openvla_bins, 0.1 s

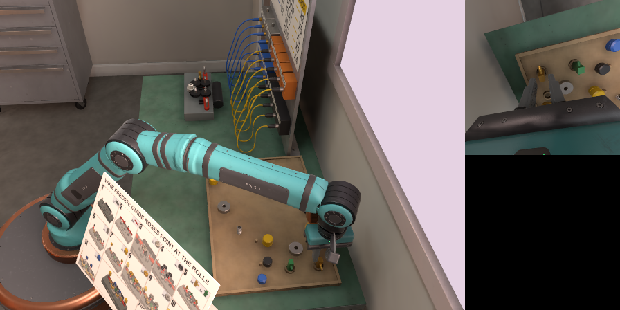R 236 267 1076, -2 70 71, -99 6 -9, 24. Base. Camera 1018, 2 -70 -71

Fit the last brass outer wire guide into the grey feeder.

129 132 133 128 128 128 56 128 128 128
